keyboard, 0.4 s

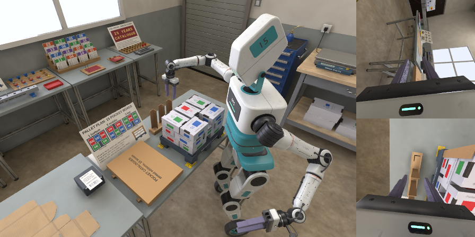R -58 875 1336, 0 100 0, 75 0 -66, 58. L 277 966 395, -98 18 -13, -17 -98 -2, 46. Base. Camera 1122, 0 64 77, 100 0 0

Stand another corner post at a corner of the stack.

R> a2 f39 x6
